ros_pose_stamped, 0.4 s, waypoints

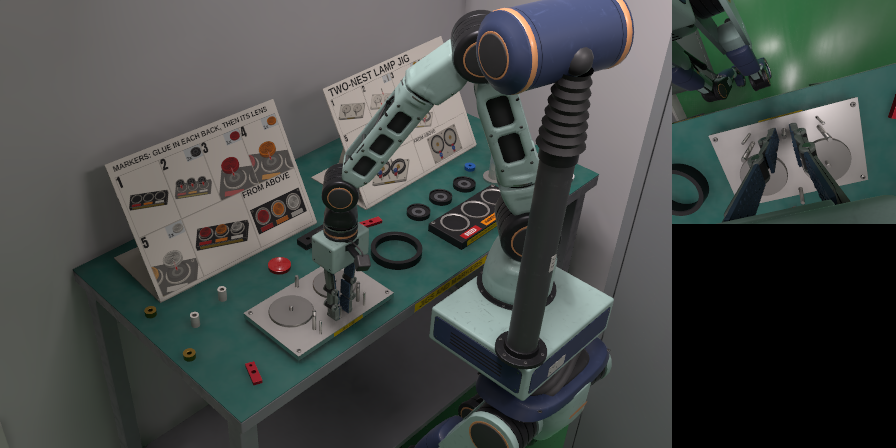R 274 231 930, 0 0 -100, -1 100 0, 22. Base. Camera -610 1094 2055, 58 -56 -60, -69 -72 1
pose: {position: {x: 0.2737, y: 0.2308, z: 0.9303}, orientation: {x: 0.005, y: -1.000, z: -0.001, w: 0.002}}
gripper: {position: 0.0217}
base: {forward: 0.0000, left: 0.0000, turn_left: 0.000}

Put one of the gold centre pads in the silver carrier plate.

pose: {position: {x: 0.2844, y: 0.2530, z: 0.9759}, orientation: {x: 0.005, y: -1.000, z: -0.001, w: 0.001}}
base: {forward: -0.0001, left: 0.0001, turn_left: 0.000}
